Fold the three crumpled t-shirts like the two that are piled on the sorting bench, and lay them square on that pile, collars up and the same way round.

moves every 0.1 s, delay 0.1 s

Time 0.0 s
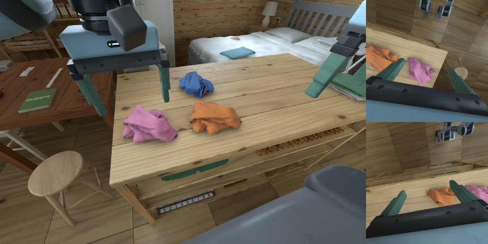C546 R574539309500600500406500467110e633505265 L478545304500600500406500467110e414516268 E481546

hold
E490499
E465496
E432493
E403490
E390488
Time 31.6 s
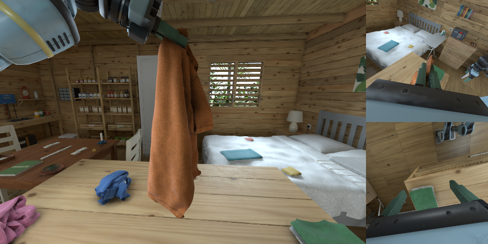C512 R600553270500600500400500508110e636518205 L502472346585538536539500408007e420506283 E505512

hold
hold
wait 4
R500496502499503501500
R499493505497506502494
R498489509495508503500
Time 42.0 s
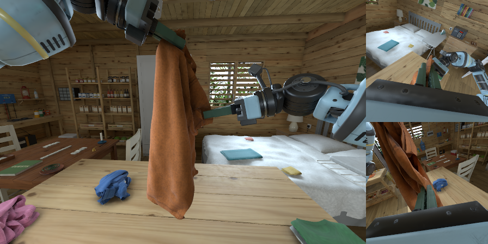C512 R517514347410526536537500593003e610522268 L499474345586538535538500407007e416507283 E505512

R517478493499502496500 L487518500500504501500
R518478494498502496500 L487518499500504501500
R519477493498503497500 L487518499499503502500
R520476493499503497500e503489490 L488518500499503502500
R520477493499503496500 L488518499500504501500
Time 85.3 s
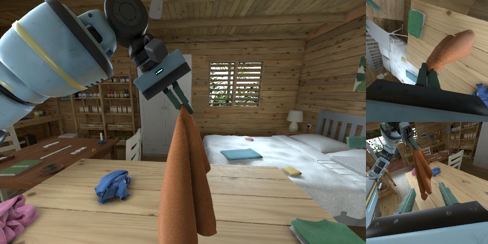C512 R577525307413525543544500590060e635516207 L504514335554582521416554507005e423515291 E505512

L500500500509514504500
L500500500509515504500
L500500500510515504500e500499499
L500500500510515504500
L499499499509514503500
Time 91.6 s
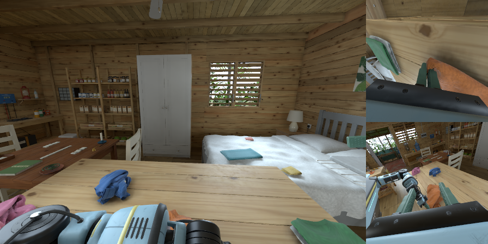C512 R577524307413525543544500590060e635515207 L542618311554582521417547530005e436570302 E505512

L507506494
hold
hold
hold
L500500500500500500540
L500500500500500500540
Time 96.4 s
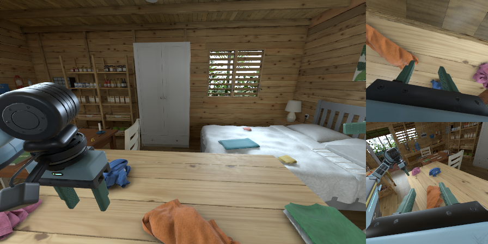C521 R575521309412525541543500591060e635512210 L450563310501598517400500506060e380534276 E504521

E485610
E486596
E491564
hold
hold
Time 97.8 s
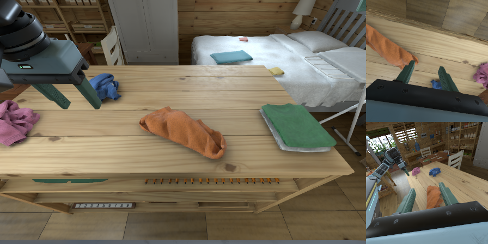C548 R570511316410524536537500593060e637503220 L445553309500598517400500500060e378524272 E500548

R511498496501501503500
R512497495501500504500e509518495
R514498494501499505500
R514499493501499506500e511527496
R514499493501499507500 Le500497498
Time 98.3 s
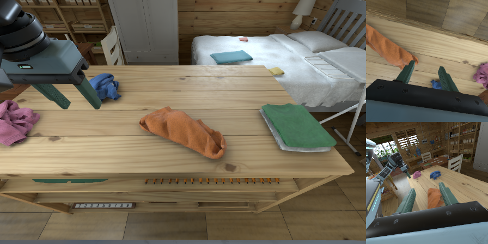C548 R577509313408516536537501593060e641513217 L445553309500598517400500500060e377524272 E500548

R513500493501498508500e511533499 L500500500
R510501493501497507500e511536503
R507503494501495508500e510539507
R504505495501494508500e507540511
R499505496501493508500e505541516
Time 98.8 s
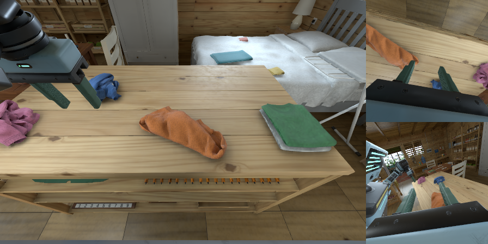C548 R582510309405502531531505595060e646532220 L445553309500598517400500500060e377523271 E500548

R493505497501491507500e502540521
R488505499502490506500e499537527 Le500500501
R483510503501489504500e495536533
R478516509501489500500
R473524516502489496500e487528544
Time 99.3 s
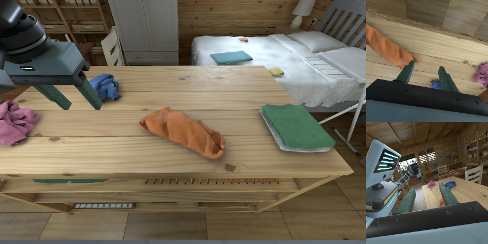C548 R576514309401492514514505599060e645553236 L445553309500599517400500500060e377524271 E500548

R469536523503490492500
R463546528503491488500e479517547
R458551530503491484500
R454551527504490481500e472503548
R451551524504489478500
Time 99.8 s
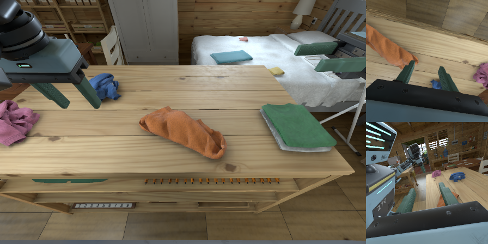C548 R557536323401512495495499600060e632561261 L445553309500598517400500500060e377523271 E500548

R453549521505489476500e467491545
R456548518506489474500
R463544516507490473500e467482537
R469541515508491473500
R477536515508492473500e467478528
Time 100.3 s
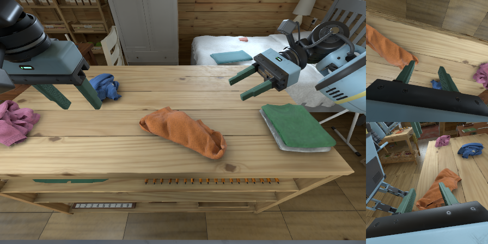C548 R534562333420556479473496596060e614554283 L445553309500598517400500500060e378524271 E500548

R482531514509492474500
R489525514509493475500
R493521515509494476500e471477517
R497515515509495478500
R501510513508496479500
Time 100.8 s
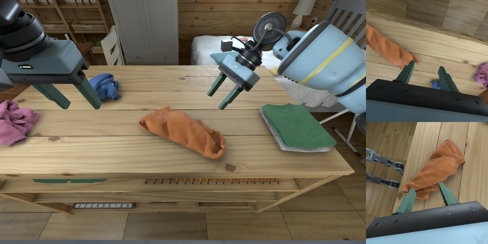C548 R526576341457588482458498591060e598543293 L445553309500598517400500500060e378524271 E500548

R502506512507497482500
R503503511507498485500
R503502509506498488500e487486503
R502500507504498491500
R501500504502499495500
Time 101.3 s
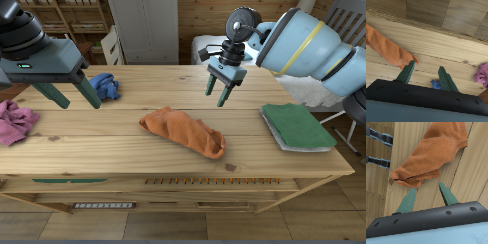C548 R528580347485598492453500588060e589536297 L445553310500598518400500500060e377524271 E500548

R501502501501500498500
R501499501
hold
hold
L500501501
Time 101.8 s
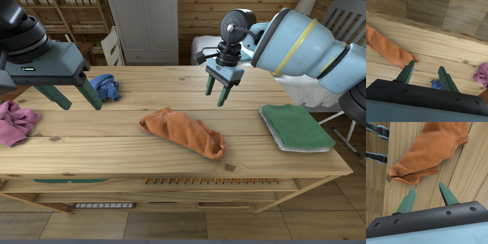C548 R528580348488599494453500588060e588536297 L445554310500598517400500500060e377524272 E500548

R499501501500500499500 L502503508499503500500
R498501501500500499503 L505506516498506500503
R497503502501499499500 L510509523498510501500
R496504503501499498494 L514513528498513501496
R494506504501499498500 L516518533497515501500
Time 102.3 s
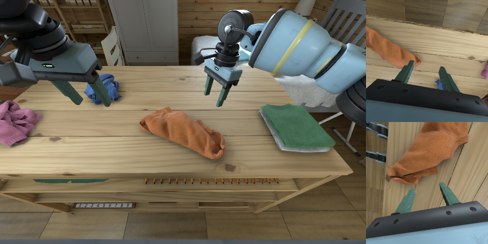C548 R527581349490599494452500588058e586536297 L449558319501599514401499514063e382526277 E500548

R494507505501499498500 L515522536496516502493
R494510504501499498500 L514525535496517502500
R495512504501500498500 L512526533497518501500
R495513503502500498500 L510527531497518501500
R495514503502499497496 L509528529497518502497e522510515
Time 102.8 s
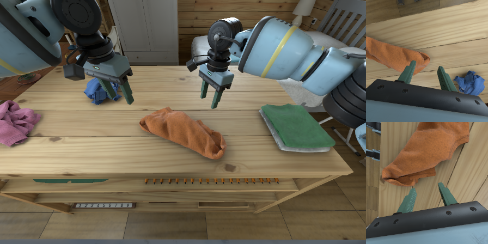C548 R524586351494600496451500587057e582538299 L455571337502600506410499544056e395533288 E500548

R495514503 L509531527497517502500
R495515503501499498500 L508533526497517501500
R494516504502499498500 L507535526497517501500
R494519504501500497500 L508538525499517501500
R495520504501500498500 L508539521500515500500
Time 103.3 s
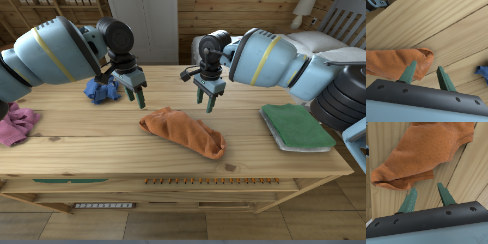C548 R521594353498600498450501587053e577541300 L460588351500600500429500571053e407540295 E500548

R496520504501500498500 L508536516501512500500e515514506
R498516503 L506529511501509500500
R499511501501500499500 L504520507501506500500
R499505500 L502510504500503500500
R499502500 L501503501
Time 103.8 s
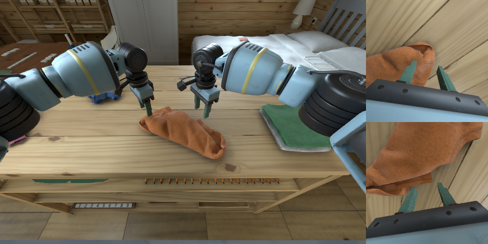C548 R520601354501600500450501586053e574544300 L463602356500600500441500580053e413546297 E500548

hold
R500500500
R500501500 L500502500
R500508501 L499508500
R500517501 L499516499
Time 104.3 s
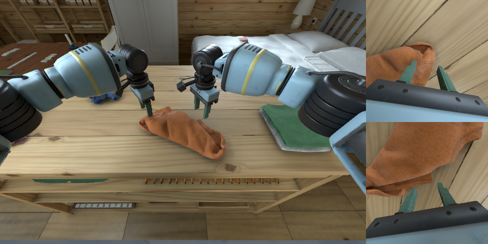C548 R520603354501600500450500586053e574545300 L463603356500600500441500580053e413547297 E500548

R500522500 L499521499
R501522500 L500522500
R500521500 L500521501
R499518501 L500519500
R499511501 L500511500
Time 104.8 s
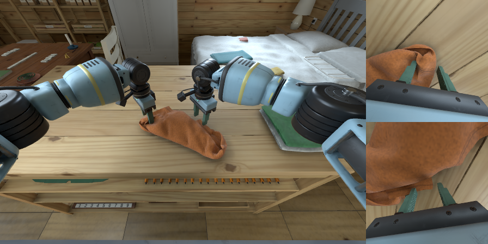C548 R519614354501600500450501586053e573551300 L462614356500600500441500580053e414553297 E500548

L499503500
hold
L500501500
hold
R500501500 L500501500
R500502500 L500502500
R500503500
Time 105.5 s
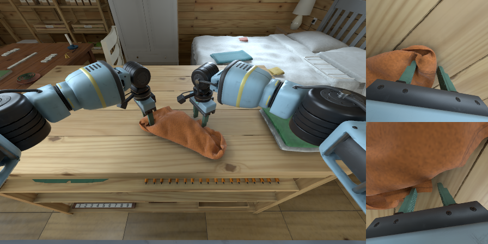C548 R519615354501600500450500586053e573552300 L462615356500600500441500580053e414553297 E500548

R500503500 L500502500
R500503500 L500503500
R500503500
R500503500500500500482 L500502500500500500482
hold
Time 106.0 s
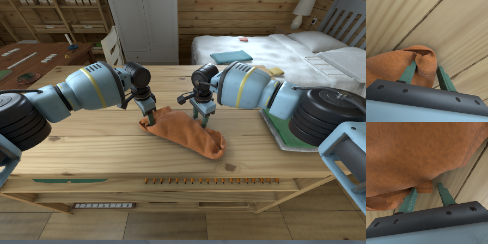C548 R519616354501600500450500586047e573552300 L463615356500600500441501580052e414553297 E500548

hold
R499503501
L499503501
hold
R500503501500500500490 L499503501501500501490
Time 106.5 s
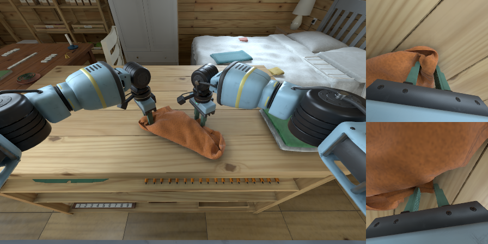C548 R519616354501600500450501586035e573552300 L463615356501600499441501580035e414553297 E500548

R500503501500500500490 L499503501501500501490
R500503501500500500490 L499503501500500500490
R500504501501500501490
hold
R500503500500500500500
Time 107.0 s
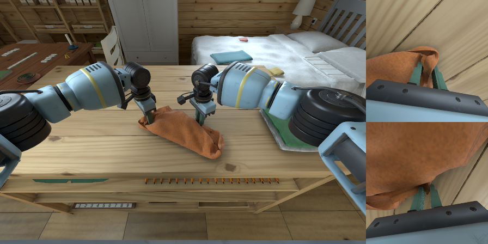C548 R519616354500600500450500586016e573552300 L463615356501600500441501581025e414554297 E500548

L499503501500500501490
hold
hold
R499503501500500500505
R499503501500500500492 L499504501500500500492
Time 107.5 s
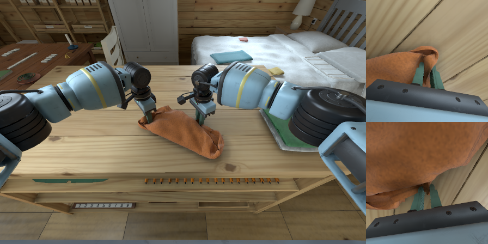C548 R519616354501600500450500586019e573552300 L463615356500600500441500581016e414553297 E500548

R500503500500500500491 L499503501500500500492
R500504500500500500491
R500504501500500500495
R500503501500500500495
hold
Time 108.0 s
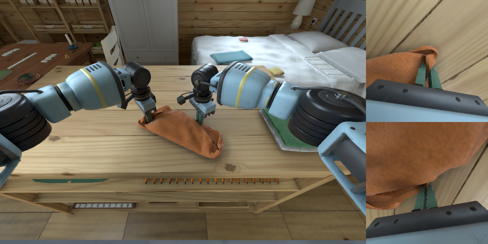C548 R519616354501600500450500586004e573552300 L463615356501600500441501581009e414553297 E500548

L499504501
hold
R500504500500500500490 L499503501
hold
R500503500
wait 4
R500504501
hold
hold
R500503500
hold
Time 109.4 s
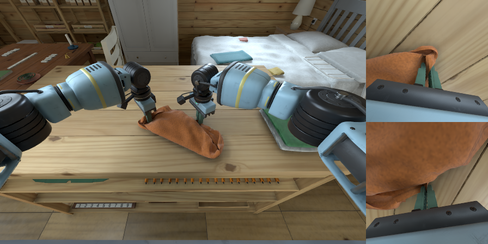C548 R519616354501600500450500586004e573552300 L463615356501600500441501581009e414553297 E500548

hold
hold
R500504501
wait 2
R500503500
hold
L499504500
hold
R500504501 L499503501
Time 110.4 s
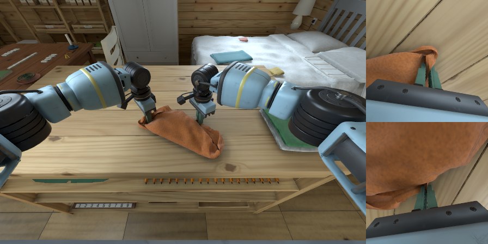C548 R519616354501600500450500586004e573552300 L463615356501600500441501581009e414554297 E500548

hold
hold
R500503500
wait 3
R500504501
hold
hold
R500503500
hold
L499504500
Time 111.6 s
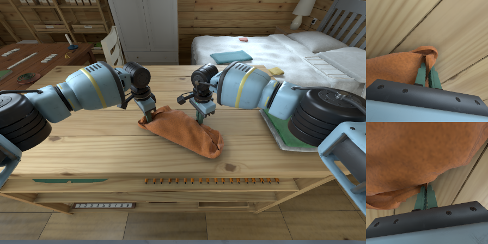C548 R519616354501600500450500586004e573552300 L463615356501600500441501581009e414553297 E500548

hold
R500504501 L499503501
hold
hold
R500503500
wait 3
R500504501
hold
hold
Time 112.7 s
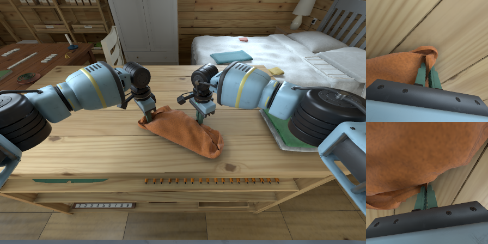C548 R519616354501600500450501586004e573552300 L463615356501600500441501581009e414554297 E500548

R504497501500502500500 L499496501500502501500
R508488501500505500500 L499486501501504501500
R514476502500507501500 L499474499501507500500
R519465501500509502500 L499465496501509499500
R521458500499510505500 L498458494502510496500
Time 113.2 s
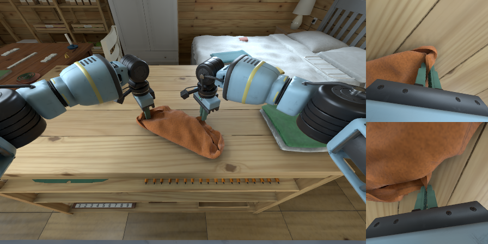C548 R525607355499600500458500591004e579548299 L462605355500600501449500586008e412549296 E500548

R520455499498510508500 L498455493503511492500e478481493
R518453495497510510500 L496453493503511490500
R516452491497510510500 L497454493503510490500
R515451491497510510500 L498452493503510490500
R513454493497509510500 L499454492503510490500
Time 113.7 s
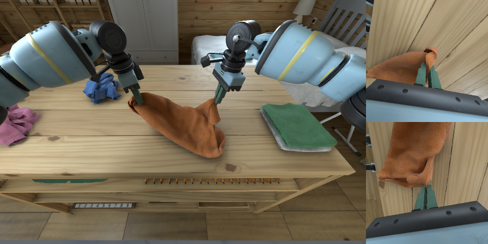C548 R534581352482598498476498597004e594538295 L461580351518598505467501594008e401540292 E500548

R512453493497509511500 L499453492503510490500e487484492
R511452492497509510500 L499452493503510490500
R509451492497508510500 L500451493503508490500
R506452493498507510500e511482492 L501453493502506490500
R505452494499506511500 L500452494502504490500
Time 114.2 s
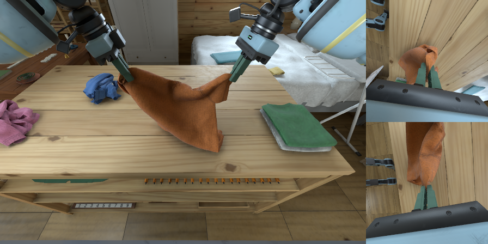C548 R540556348463593497492500600004e602531290 L461555347536593506482500598008e396533289 E500548

R505450494500505511500 L499450494502503490500
R505450492500504510500 L498452492501502490500
R504445491500504510500 L498448491501502490500
R503445491500504510500 L498448490501502490500e501482496
R503447492500504510500 L500449490501502490500
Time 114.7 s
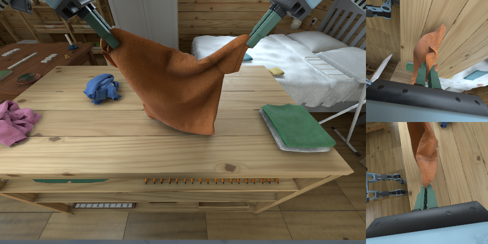C548 R542527344446584501500499600004e605522287 L460527343553584507486500599008e395525287 E500548

R502449492500504510500 L500450492501502490500
R501451492500503510500e498480494 L501451493501502490500
R500454492500503509500 L501454493501502491500
R500458492500503508500 L501459493502502492500
R499468494500503507500 L502468495501501494500
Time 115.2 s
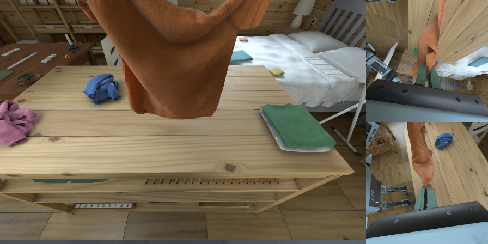C548 R543502339433574505506499600004e603512284 L460502339567574507490500600008e399515286 E500548

R499477497500502505500 L502476497501501496500
R499488499 L501488499500500498500e503492497
L500496500500500499500
hold
hold
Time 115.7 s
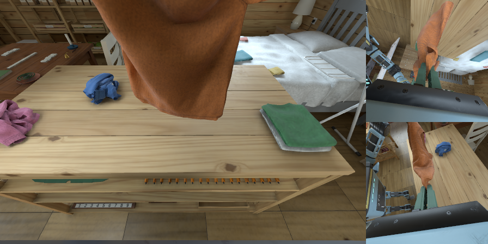C548 R542495338430571506508500600004e601509283 L460495338570571507491500600008e401511285 E500548

R501500500
E500498
L500500500 E500481
E500453
E500424
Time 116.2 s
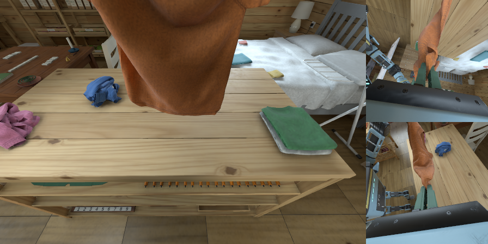C544 R542496337430571506508500600004e601511283 L460496337570571507491500600008e401513284 E500544

E500409
E500417
E500445
hold
hold
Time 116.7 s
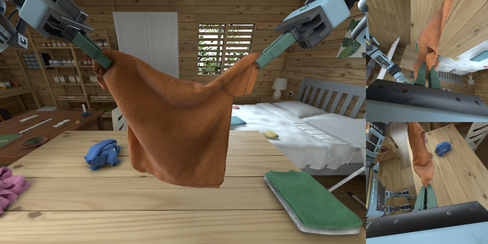C523 R542504335430571506508500600004e601519281 L460504335570571507491500600008e401520282 E500523

hold
hold
hold
hold
hold
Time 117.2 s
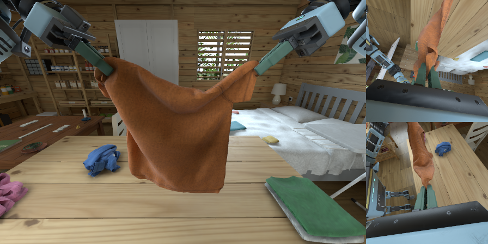C522 R542504335430571506508500600004e601519281 L460505335570571507491500600008e401521282 E500522

hold
hold
R503499500 L497498500
R507498501 L493496500
R509498501 L492495500
R508499500 L492496500
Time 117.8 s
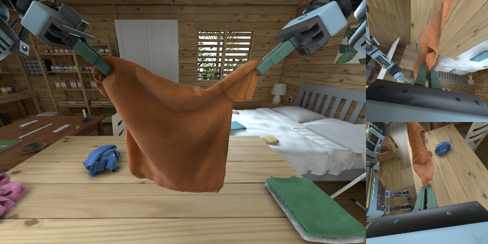C522 R544504335430571506508500600004e602519280 L458503335570571507491500600008e401520281 E500522

R509499500 L492496500
R508498501 L492497500
R505498500 L495498500
hold
R500500500
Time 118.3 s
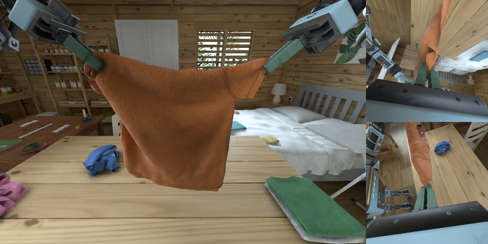C522 R547503335430571506508500600004e602518280 L455502335570571507491500600008e401519281 E500522

hold
hold
hold
hold
hold
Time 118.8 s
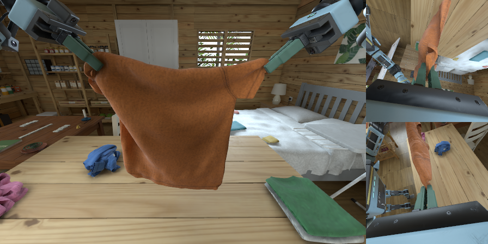C522 R547503335430571506508500600004e602518280 L455502335570571507491500600008e401519281 E500522

hold
hold
hold
hold
hold
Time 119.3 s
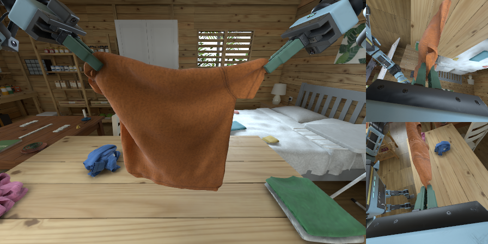C522 R547503335430571506508500600004e602518280 L455502335570571507491500600008e401519281 E500522

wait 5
B501500500
B502500500
B503500500
B504500500
B505500500
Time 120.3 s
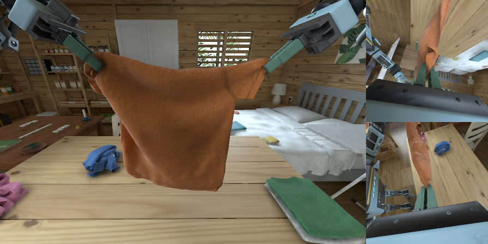C522 R547503335430571506508500600004e602518280 L455502335570571507491500600008e401519281 E500522

B506500500
B506500500
B507500500
B508500500
B509500500
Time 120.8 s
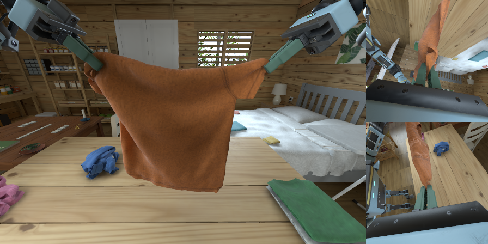C522 R547503335430571506508500600004e602518280 L455502335570571507491500600008e401519281 E500522

B509500500
B510500500
B510500500
B510500500
B510500500
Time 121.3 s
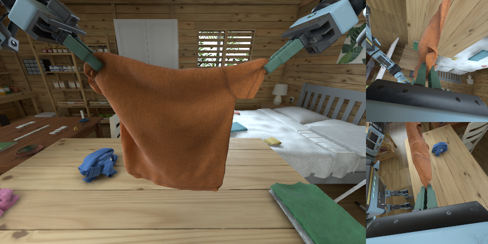C522 R547503335430571506508500600004e602518280 L455502335570571507491500600008e401519281 E500522

B511500500
B511500500
B511500501
B511500501
B511500500
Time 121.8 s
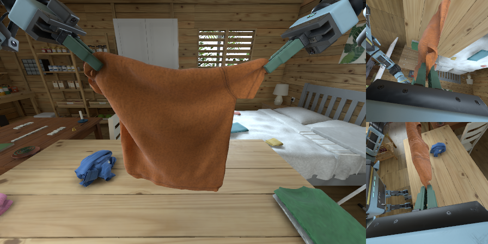C522 R547503335430571506508500600004e602518280 L455502335570571507491500600008e401519281 E500522

B510500500
B510500500
B510500500
B509500500
B508500500
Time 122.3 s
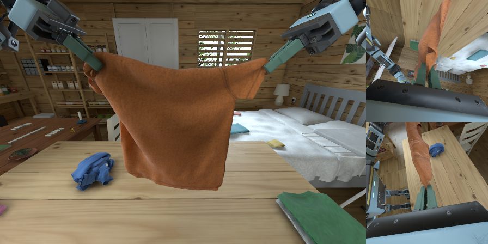C522 R547503335430571506508500600004e602518280 L455502335570571507491500600008e401519280 E500522

B508500500
B507500500
B506500500
B506500500
B505500500
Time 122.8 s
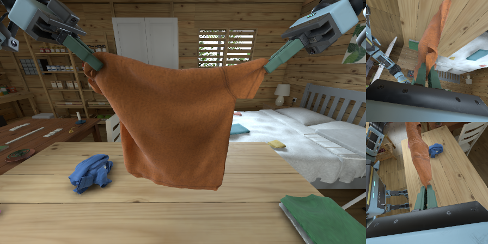C522 R547503335430571506508500600004e602518280 L455502335570571507491500600008e401519281 E500522

B504500500
B503500500
hold
hold
hold
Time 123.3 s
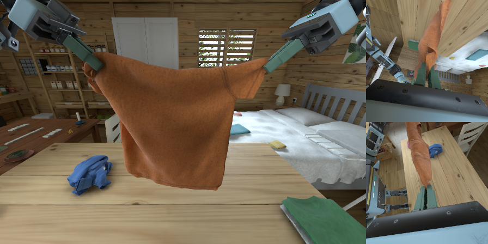C522 R547503335430571506508500600004e602518280 L455502335570571507491500600008e401519280 E500522

hold
hold
hold
hold
hold
